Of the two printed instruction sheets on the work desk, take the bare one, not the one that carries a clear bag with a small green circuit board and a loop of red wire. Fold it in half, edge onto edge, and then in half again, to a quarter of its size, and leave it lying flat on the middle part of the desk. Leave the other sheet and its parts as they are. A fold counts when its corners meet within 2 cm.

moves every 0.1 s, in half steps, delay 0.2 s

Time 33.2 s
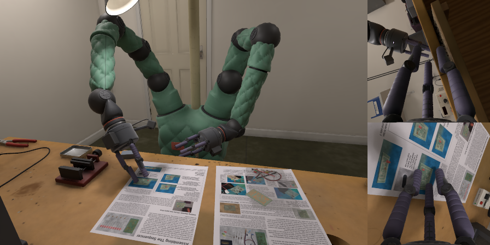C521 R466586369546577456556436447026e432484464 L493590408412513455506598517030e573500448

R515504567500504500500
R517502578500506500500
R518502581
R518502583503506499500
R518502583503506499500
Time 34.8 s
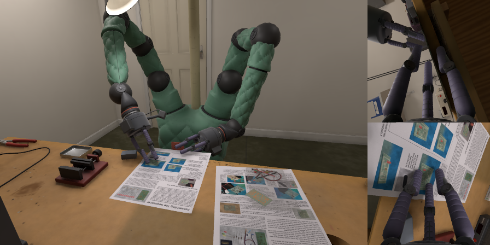C521 R470586393543577452553436444026e433476482 L493590408412513455506598517030e573500448

hold
hold
hold
hold
hold
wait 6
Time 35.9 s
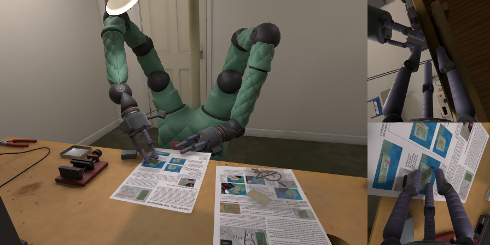C521 R470586393544576452552435444026e433476482 L493590408412513455506598517030e573500448

hold
hold
hold
hold
hold
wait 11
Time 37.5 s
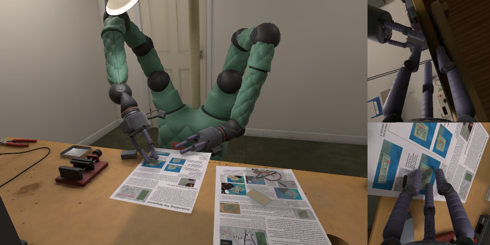C521 R470586393544576452552435444026e433476482 L493590408412513455506598517030e573500448

hold
L499498502500500500470
L499498504
hold
R503500503
R503490503 L499498502500498500500
R499476504502500501496
R481460510500498500500 L501498504
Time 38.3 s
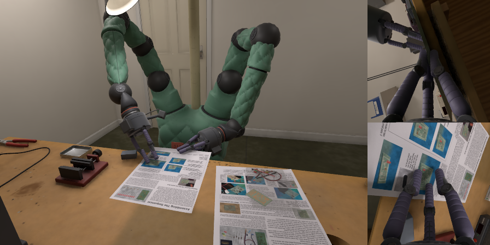C521 R470586393544576452552435444026e433476482 L493590408412513455506598517005e573500448

R459448520500496500489 L503494510
R427446534500492500500 L509486529505500498500
R403450546500490500483 L514474545512502496500
R388454552500488500500 L514454543526502492500
R393458551500488500500 L508436531540502489500
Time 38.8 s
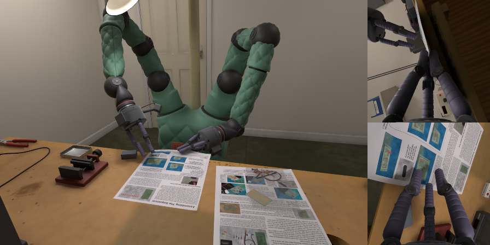C521 R466579395545576453553435445021e431472487 L494590409412513454506598517005e573499449

R416468538 L502420507555502483500
R446478526 L495414490562502480500
R472488513 L493414476564502480500
L491418471564500480500
L490426467560500481500
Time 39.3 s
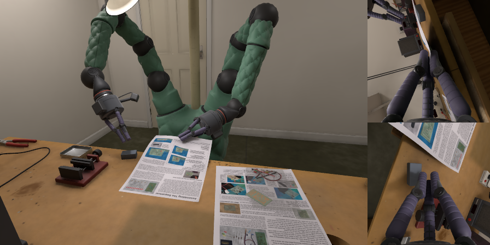C521 R447572404548576456556435449009e426469497 L495578414413532461514589543004e576480462

L489434464557498482500
L490440463553498483500
L489446460552498484500
L489452460550498484500
L489456458553500483500
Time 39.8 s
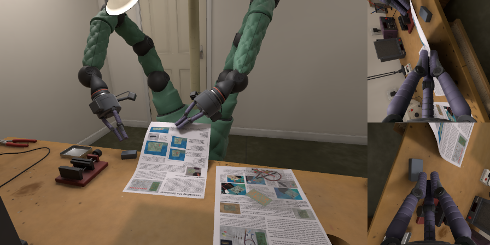C521 R446572404548576456556435448009e426469498 L493565408419555480524563574004e577465465

L487458453558500480500
L485460446565500478500
L483466439567498477500
L483474435570498476500
L482484432570498476500
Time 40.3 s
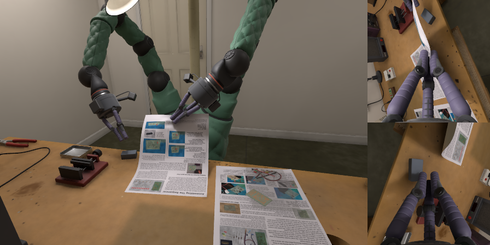C521 R446572404547576456556436448009e426469498 L490556399426567502529530591004e573462456

L480494429570500476500
L478504424567500477500
L476514417562500480500
L472528412555498483500
L471540407543498487500
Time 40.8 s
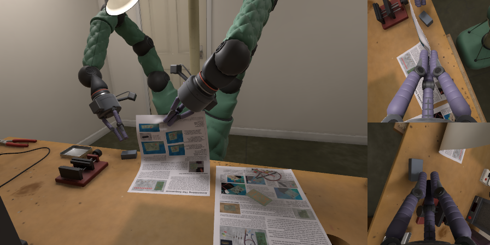C521 R446572404547576456556436448009e426469498 L486553385437569535530481593004e562472434

L471554409531498492500
L470564411
L472574416
L475574427
L483554452
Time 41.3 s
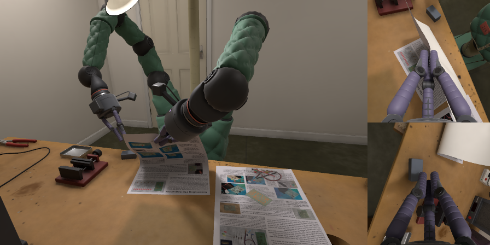C521 R446572404547576456556436448009e426469498 L481561367443563554527452584004e548496412

hold
L497508490
L500500500500500500500
hold
hold
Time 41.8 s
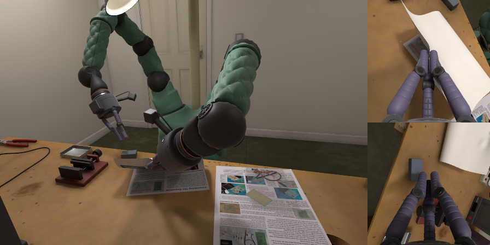C521 R446572404548576456556436449009e426469498 L477571357443562554526452584004e542512405

hold
hold
hold
hold
hold
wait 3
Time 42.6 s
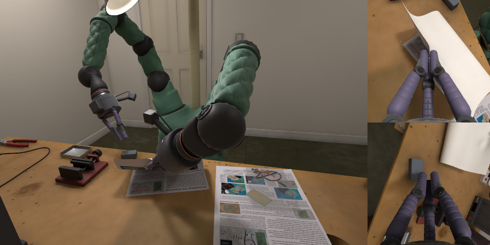C521 R446572404548576456556435448009e426469498 L477571357443562554526451583004e541513404

hold
hold
hold
hold
hold
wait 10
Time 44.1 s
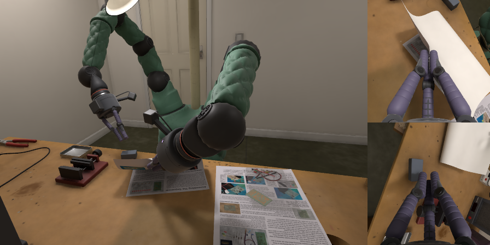C521 R446572404548576456556435448009e426469498 L477571357443562554526451583004e541513404

hold
hold
hold
hold
hold
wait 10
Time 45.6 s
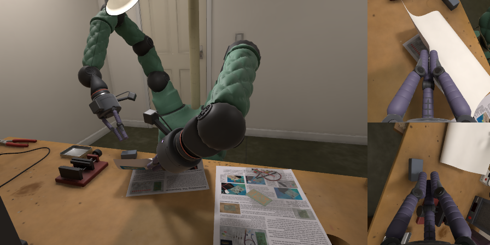C521 R446572404548576456556435448009e426469498 L477571357443562554526451583004e541513404

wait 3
R508494460498494499500 L519502507502492501500
R514492418497488497500 L535508510502484501500
R522490383497484497500 L548516515502478501500
R533492376498484495500 L546524514503480499500
R560494402497488497500 L534534512503486499500
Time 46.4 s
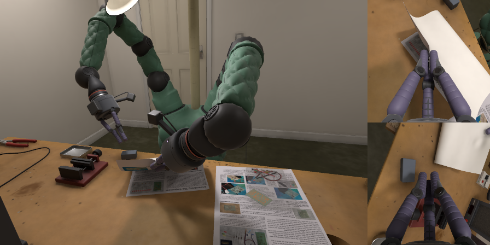C521 R447571397550576458558435451009e425470494 L480572358440561552523451584004e544510405

R591496434497492497500 L519540507
R618498465 L508540503
R627500483 L503534503
R598500494
hold
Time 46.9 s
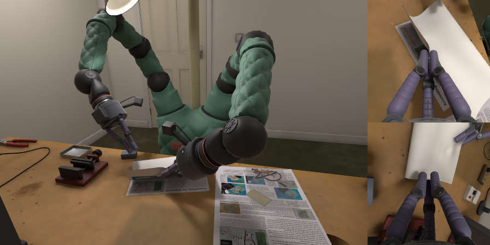C521 R461571381554574461560433456009e428476478 L485579359437561548516449585004e551507406

L499502502
hold
hold
hold
hold
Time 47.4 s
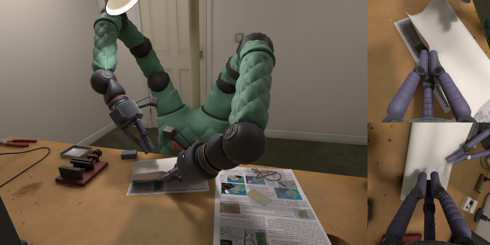C521 R471571381554574460560433456009e432475476 L485581359437561548516450585004e551508406

hold
hold
hold
hold
hold
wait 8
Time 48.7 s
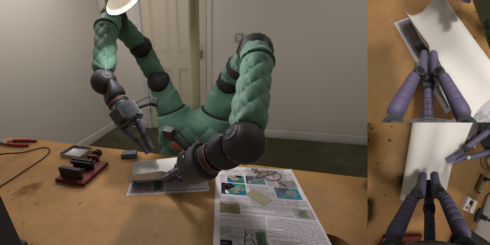C521 R471571381554574460560433456009e432475476 L485581359437561548516450585004e551508406

hold
hold
hold
hold
hold
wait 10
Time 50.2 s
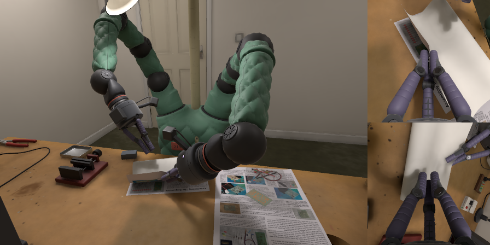C521 R471571381554574460560433456009e432475476 L485581359437561548516450585004e551508406

hold
hold
hold
hold
hold
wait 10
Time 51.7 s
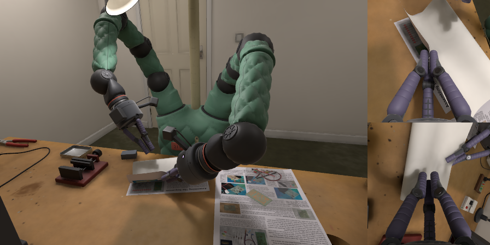C521 R471571381554574460560433456009e432475476 L485581359437561548516450585004e551508406

hold
hold
hold
hold
hold
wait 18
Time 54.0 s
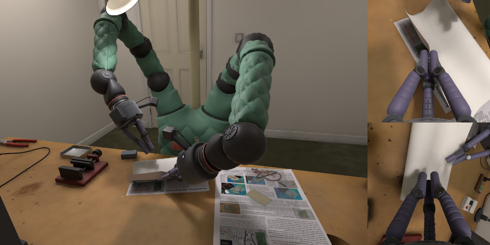C521 R471571381554574460560433456009e432475476 L485581359437561548516450585004e551508406

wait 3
R519512500 L501502498
R536526500 L501506496
R542538502 L502510494
R535538504 L501510496
R520540509
R508542513
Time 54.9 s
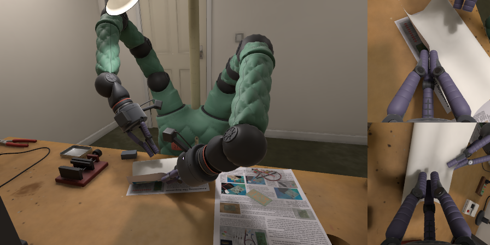C521 R475574380554574460560433456009e434476474 L485582358437561548516450585004e550510405

R502544518 L502498501
R500540519 L502498501500500500524
R499536521
R500530519 L499496502500500500526
R501520515 L499496502
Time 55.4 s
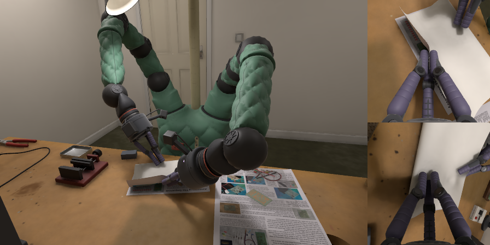C521 R477583382554574460559433456009e434480472 L485584358437561548516450585004e550510405

R499510508
hold
hold
hold
L502496501497500501500
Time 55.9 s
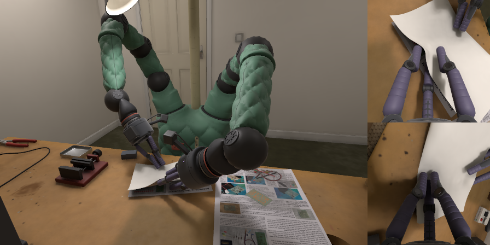C521 R477587384554574460559432456008e434481472 L485583358437561548516450585030e550511405

L506482489489500502500
L512468479478500503500
L518450472468500506500
L521440478461500508500
L523436500457500508500
L526436518455500507500
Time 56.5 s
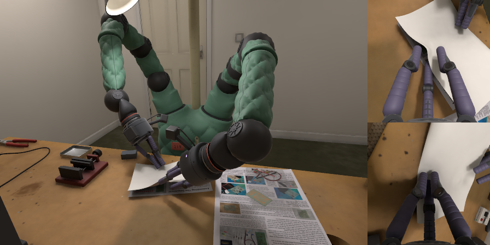C521 R477587384555574460559432456008e433481472 L487580355436564542517458589030e552507406

L519452524466500505500
L512470519
hold
hold
hold
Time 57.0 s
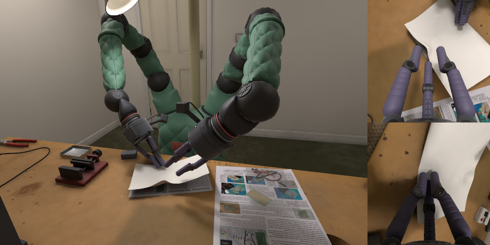C521 R477587385554574460559432456008e433481471 L491570356433569526518482597030e559491416

hold
L497500539491488501491
L496502579485476501482
L496506619476466502500
L497508635474462501479
L497530628477466498500
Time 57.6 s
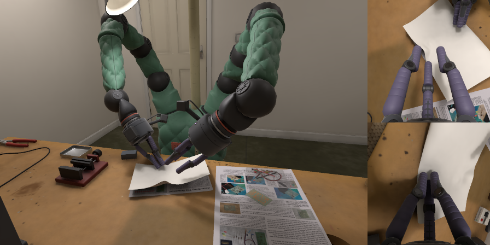C521 R477587384555574460559432456008e433481472 L491570361431570520514485598030e561486420

L494550612484474498500e517458559
L494562583e504486518
L495562556496492499500
L497554533
L498548523
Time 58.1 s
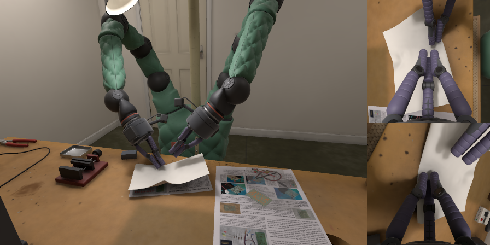C521 R477587385555574460559432456008e433481471 L489577384429570496493499600008e567472437

L499534515
hold
L501498504
L503484503
L525470500
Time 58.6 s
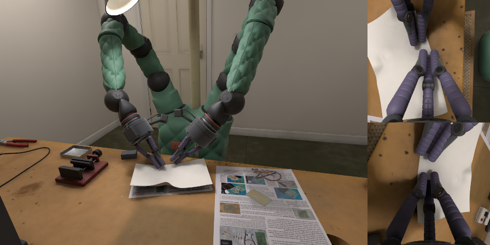C521 R477587385555574460559432456008e433481471 L489586388429571494492500600008e566475434

L552464497
L560478498
L550500503
L529520508
L513530511
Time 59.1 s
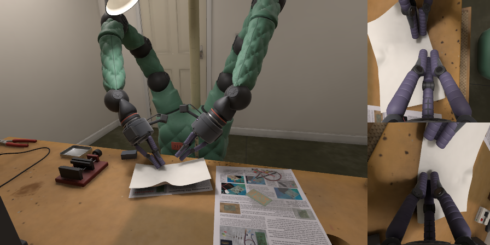C521 R477587385555574460559432456008e433481471 L495582388429571494491500600008e570472438

L505524510
L502512507
L501492503
L506474502
L532466499
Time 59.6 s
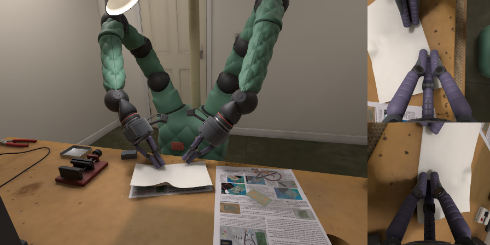C521 R477587385554574460559432456008e433481471 L498586389429571494492500600008e572474437

L561468496
L564488499
L545510505
L519524511
L505526510
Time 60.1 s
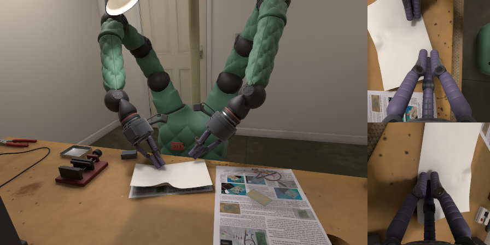C521 R477587385554574460559432456008e433481471 L505581388429571494491500600008e576471441

hold
hold
hold
hold
L499498502
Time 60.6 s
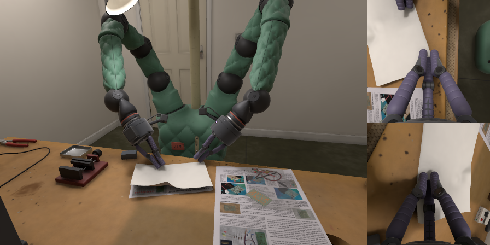C521 R477587385554574460559432456008e433481471 L507586390429571494492500600008e577473440

hold
R501498503
R501488503 L499500502
R497478501499506502500 L499502502
R490470499499522502500
R482466496500540500500
R477474494500556500500
R473482493500564500500
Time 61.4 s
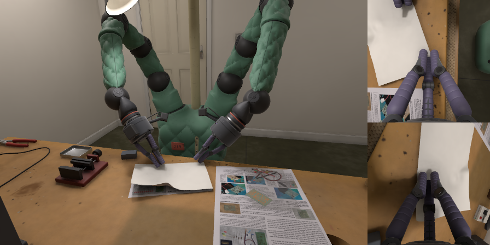C521 R477585384553574458558433454009e434479473 L507586390429571494492500600007e577473439

R472492496500564500500
R476504502500554500500
R484520509
R492530512500518500500
R496528511
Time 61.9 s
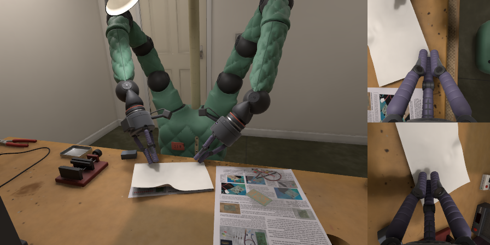C521 R472582383533574442537433436009e437477481 L508586390429571494492500600007e577473439

hold
R498502506
R491486501
R470472494
R455470490
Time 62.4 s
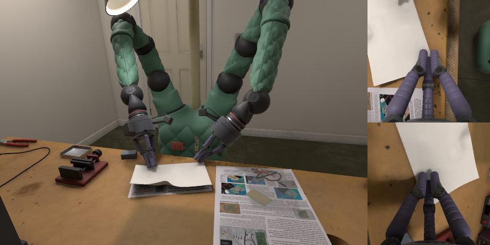C521 R471586384529574439531433433009e439481484 L508586390429571494492500600007e577473439

R448484492
R458506498
R473522505
R487524508 L499490502
R495518507 L499474502
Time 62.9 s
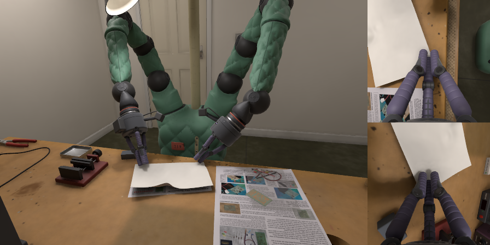C521 R464583383529574439531433433009e435478483 L508586390429571494492500600007e577473439

R499500504 L504454508
R501478503 L515432518
R511466500501494503503 L522428527
R534462493504482506500 L520444526
R558470486508468507507 L513466517
